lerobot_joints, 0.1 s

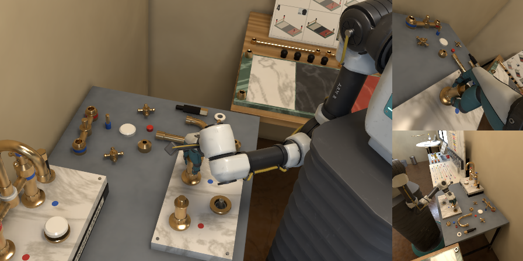R joints -7 2 108 -36 -107 93, 290 -347 84, 0 0 -100, -21 -98 0, 22, tips 14 27 124, 24 63 126, 6 64 125, -11 43 56, -22 42 51. Torso joints 453. Base. Camera 701 304 938, -39 -62 -69, -88 46 8
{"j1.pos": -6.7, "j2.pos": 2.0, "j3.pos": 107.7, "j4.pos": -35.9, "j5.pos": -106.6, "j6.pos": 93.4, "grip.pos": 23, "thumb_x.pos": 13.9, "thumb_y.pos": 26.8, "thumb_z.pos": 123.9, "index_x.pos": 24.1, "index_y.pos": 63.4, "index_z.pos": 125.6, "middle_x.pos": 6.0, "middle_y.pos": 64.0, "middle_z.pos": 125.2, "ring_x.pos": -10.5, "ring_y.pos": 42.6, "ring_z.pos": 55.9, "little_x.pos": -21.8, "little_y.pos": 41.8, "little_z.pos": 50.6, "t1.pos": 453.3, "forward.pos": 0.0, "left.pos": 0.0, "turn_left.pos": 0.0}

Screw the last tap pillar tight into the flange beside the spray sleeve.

{"j1.pos": -6.7, "j2.pos": 1.9, "j3.pos": 107.9, "j4.pos": -35.9, "j5.pos": -106.8, "j6.pos": 93.2, "grip.pos": 9, "thumb_x.pos": 14.2, "thumb_y.pos": 25.9, "thumb_z.pos": 123.9, "index_x.pos": 23.1, "index_y.pos": 63.3, "index_z.pos": 125.6, "middle_x.pos": 6.0, "middle_y.pos": 64.9, "middle_z.pos": 125.2, "ring_x.pos": -9.9, "ring_y.pos": 42.1, "ring_z.pos": 55.7, "little_x.pos": -21.2, "little_y.pos": 41.3, "little_z.pos": 51.4, "t1.pos": 453.3, "forward.pos": 0.0, "left.pos": -0.1, "turn_left.pos": 0.0}
